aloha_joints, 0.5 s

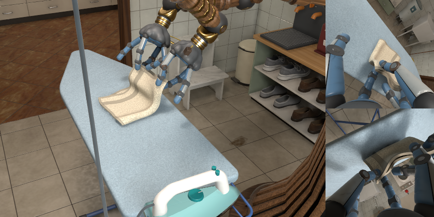R joints 41 59 -87 103 65 -59 -12, 725 34 995, 28 59 -76, 25 72 65, 3, tips 0 -10 181, 115 0 177, 0 13 182, -116 0 177. L joints 16 101 -128 126 55 -95 -18, 597 144 1001, 55 47 -70, 47 52 71, 4, tips 0 11 182, 117 0 176, 0 -12 181, -123 0 175. Torso joints 417. Camera 243 1227 1629, 26 -80 -54, -95 -31 1
[0.282, 1.761, -2.226, 2.196, 0.965, -1.663, -0.308, 0.02, 0.000, 0.011, 0.182, 0.117, 0.000, 0.176, 0.000, -0.012, 0.181, -0.123, 0.000, 0.175, 0.719, 1.030, -1.517, 1.800, 1.128, -1.028, -0.207, 0.01, 0.000, -0.010, 0.181, 0.115, 0.000, 0.177, 0.000, 0.013, 0.182, -0.116, 0.000, 0.177, 0.417]

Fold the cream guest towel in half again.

[0.516, 1.792, -2.074, 2.122, 1.132, -1.456, -0.435, 0.00, 0.000, -0.005, 0.172, 0.115, 0.000, 0.177, 0.000, 0.008, 0.170, -0.129, 0.000, 0.171, 0.496, 1.119, -1.422, 1.619, 1.161, -1.175, 0.041, 0.00, 0.000, 0.006, 0.172, 0.116, 0.000, 0.177, 0.000, -0.011, 0.168, -0.116, 0.000, 0.177, 0.417]
